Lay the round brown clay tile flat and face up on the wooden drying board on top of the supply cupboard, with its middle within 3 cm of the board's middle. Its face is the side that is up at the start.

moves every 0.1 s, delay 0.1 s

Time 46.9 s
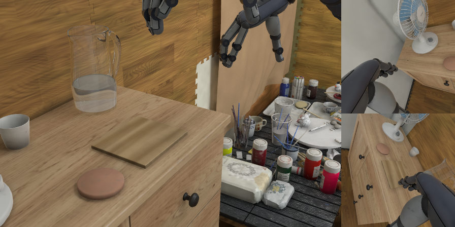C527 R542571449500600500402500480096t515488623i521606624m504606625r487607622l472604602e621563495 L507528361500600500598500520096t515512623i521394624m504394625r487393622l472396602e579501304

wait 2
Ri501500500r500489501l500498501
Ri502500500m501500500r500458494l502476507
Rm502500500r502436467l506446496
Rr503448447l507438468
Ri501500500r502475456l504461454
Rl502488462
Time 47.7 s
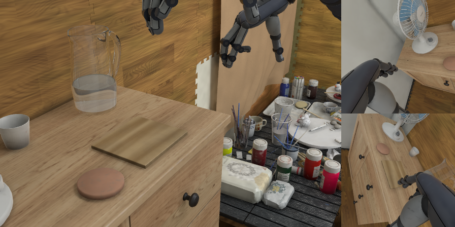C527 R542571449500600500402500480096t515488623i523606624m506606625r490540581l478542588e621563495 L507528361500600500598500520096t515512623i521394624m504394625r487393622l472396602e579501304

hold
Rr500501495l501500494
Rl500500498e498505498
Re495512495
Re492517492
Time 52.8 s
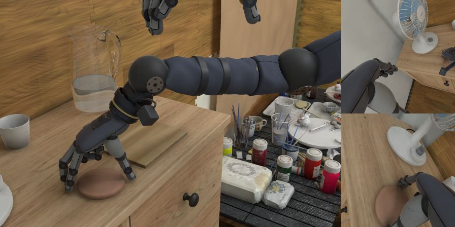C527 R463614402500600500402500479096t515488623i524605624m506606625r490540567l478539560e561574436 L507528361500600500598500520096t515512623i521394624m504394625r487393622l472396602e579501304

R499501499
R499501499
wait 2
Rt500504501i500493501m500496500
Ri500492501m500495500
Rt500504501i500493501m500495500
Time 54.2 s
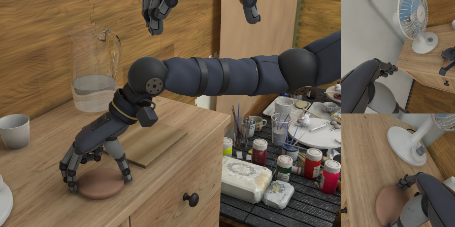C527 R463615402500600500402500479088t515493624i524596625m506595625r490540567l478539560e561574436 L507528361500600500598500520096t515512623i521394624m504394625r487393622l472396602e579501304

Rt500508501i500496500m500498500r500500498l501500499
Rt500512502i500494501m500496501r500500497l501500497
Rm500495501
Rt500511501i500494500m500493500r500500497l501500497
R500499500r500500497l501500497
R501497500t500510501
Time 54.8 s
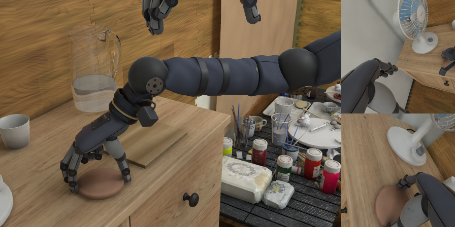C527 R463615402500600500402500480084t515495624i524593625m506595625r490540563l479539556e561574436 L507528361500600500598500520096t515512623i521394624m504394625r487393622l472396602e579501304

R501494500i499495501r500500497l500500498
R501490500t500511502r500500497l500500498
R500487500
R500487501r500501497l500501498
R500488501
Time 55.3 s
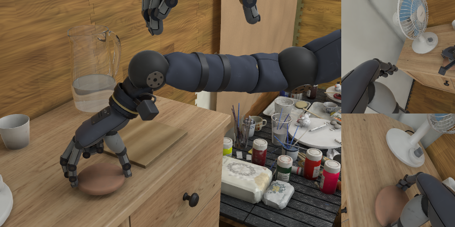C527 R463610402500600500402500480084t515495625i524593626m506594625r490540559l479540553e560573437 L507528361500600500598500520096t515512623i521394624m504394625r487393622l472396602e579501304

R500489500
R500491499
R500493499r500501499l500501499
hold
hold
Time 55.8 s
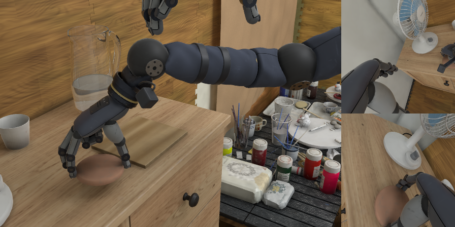C527 R463606402500600500402500480084t515495625i524593626m506594625r490542557l478541551e559571437 L507528361500600500598500520096t515512623i521394624m504394625r487393622l472396602e579501304

Rr499501499
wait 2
R501499501
R502499503
R502500507
R503500509
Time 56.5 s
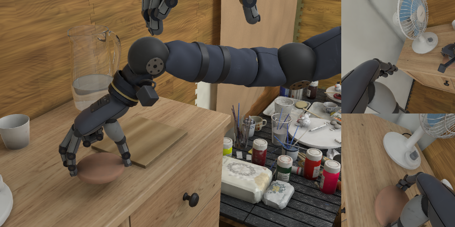C527 R463606404500600500402500479084t515495625i524593626m506594625r489542556l478541551e560572438 L507528361500600500598500520096t515512623i521394624m504394625r487393622l472396602e579501304

R505500512
R508499514
R509500517
R509500519
R509500521
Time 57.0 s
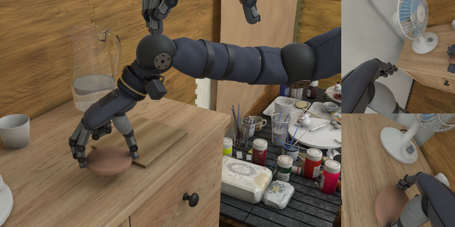C527 R467606412500600500402500480084t515495625i524593626m506594625r489542556l478541551e564574445 L507528361500600500598500520096t515512623i521394624m504394625r487393622l472396602e579501304

R509498522
R509498525
R509498526
R508499525e510498520
R508500523
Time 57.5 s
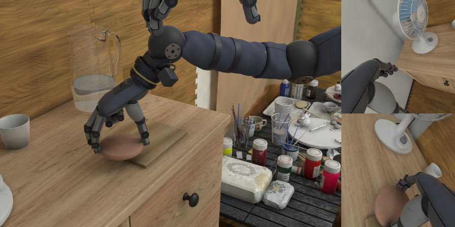C527 R472606426500600500402500480084t515495625i524593626m506594625r489542556l478541551e569575455 L507528361500600500598500520096t515512623i521394624m504394625r487393622l472396602e579501304

R508500522
R509498521
R509497520
R509499519
R508500518
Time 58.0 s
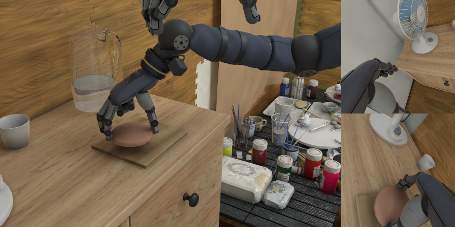C527 R476606437500600500402500479084t515495625i524593626m506594625r489542556l478541551e574574463 L507528361500600500598500520096t515512623i521394624m504394625r487393622l472396602e579501304

R507502515
R505503513
R504504511
R503505508
R502506505
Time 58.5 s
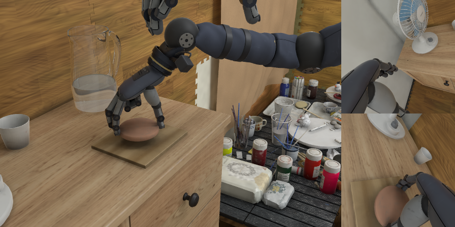C527 R479608443500600500402500479084t515495625i524593626m506594625r489542556l478541551e578574467 L507528361500600500598500520096t515512623i521394624m504394625r487393622l472396602e579501304

R501506502
R501506500
R501505499
R501505500
R500504500
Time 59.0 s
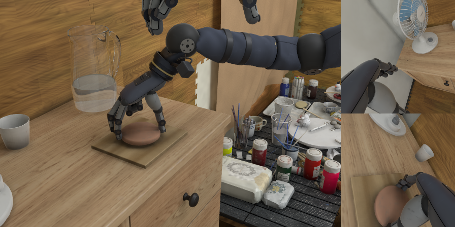C527 R479611443500600500402500479084t515495625i524593626m506594625r489542556l478541551e579576468 L507528361500600500598500520096t515512623i521394624m504394625r487393622l472396602e579501304

R500504500
R501503500
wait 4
R500501500t500508501i500496500m500496500
Rt500503500i500499500m500499500
Rt500499500i500501500m500501500
Rt500498500i500502500m500502500
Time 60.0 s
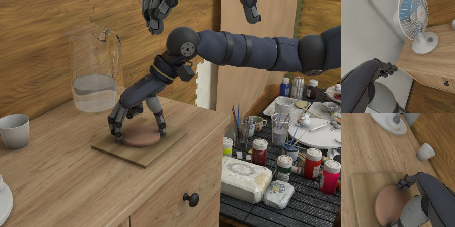C527 R479612443500600500402500480087t515493624i524595625m506595625r489542556l478541551e579576467 L507528361500600500598500520096t515512623i521394624m504394625r487393622l472396602e579501304

Rt500497500i500503500m500504500
Rt500497499i500504500m500505500
Rt500496499i500510499m500513500r500500503l500500503
Rm500513500r500499504l500499503
Rm500512500r500500505l501498506
Rt500499500r500500504
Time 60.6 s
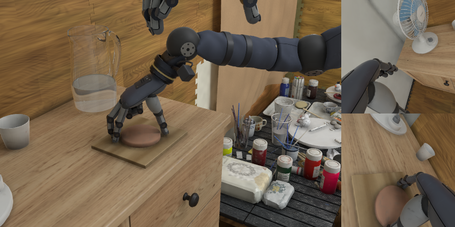C527 R479612443500600500402500480096t515488623i524605624m506608625r490542559l478541554e579576467 L507528361500600500598500520096t515512623i521394624m504394625r487393622l472396602e579501304

Rr500500504l500500503
Rm500500499r500500502l500500502
Rm500498500r500500502l500500502
Rm500497500
Rm500496501
Rm500495501r500499501
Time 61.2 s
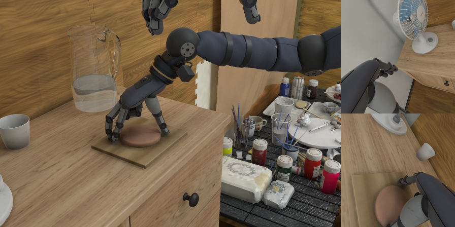C527 R479613443500600500402500479096t515488623i524606624m506609625r490542565l478539559e579576467 L507528361500600500598500520096t515512623i521394624m504394625r487393622l472396602e579501304

hold
Rm500496500
R501498500r500499501
R501496500m500497500
R500492500m500499500
R500488500m500501500
R500484500
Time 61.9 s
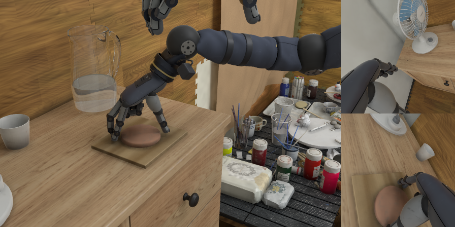C527 R479610443500600500402500480096t515488623i524606624m506605625r490540566l478540559e579575468 L507528361500600500598500520096t515512623i521394624m504394625r487393622l472396602e579501304

R500482500
R502479501
R506478501
R511476501
R515476500
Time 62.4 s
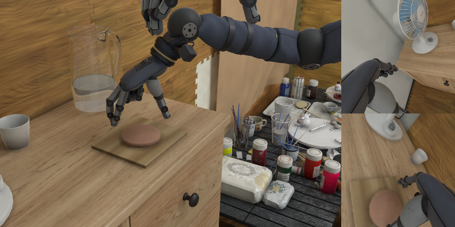C527 R482599444500600500402500480096t515488623i524606624m506606625r490540566l478540559e579572471 L507528361500600500598500520096t515512623i521394624m504394625r487393622l472396602e579501304

R519476502
R521477503
R522478503
R522480502
R522481501
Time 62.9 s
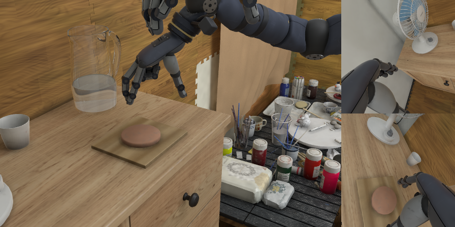C527 R491587445499600500402500480096t515488623i524606624m506606625r490540566l478540559e585568478 L507528361500600500598500520096t515512623i521394624m504394625r487393622l472396602e579501304

R521481501
R519484501
R517486501
R513490500
R508493501
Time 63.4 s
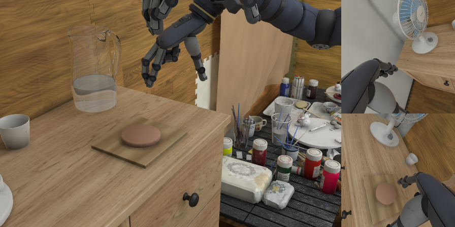C527 R502579445500600500402500480096t515488623i524605624m506606625r490540566l478540559e590564484 L507528361500600500598500520096t515512623i521394624m504394625r487393622l472396602e579501304

hold
R501499500
hold
hold
hold
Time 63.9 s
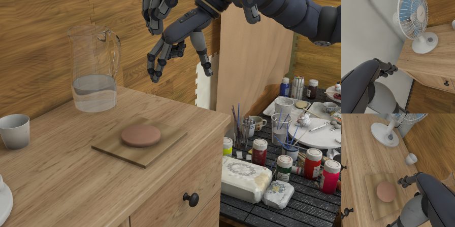C527 R503578445500600500402500480096t515488623i524605624m506606625r490540566l478540559e591564484 L507528361500600500598500520096t515512623i521394624m504394625r487393622l472396602e579501304

hold
hold
hold
hold
hold
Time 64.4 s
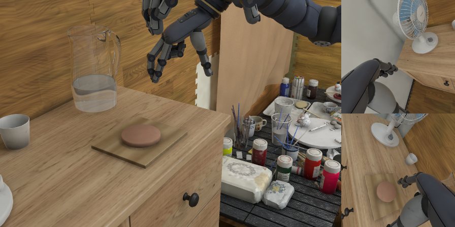C527 R503578445500600500402500479096t515488623i524605624m506606625r490540566l478540559e591564484 L507528361500600500598500520096t515512623i521394624m504394625r487393622l472396602e579501304

done
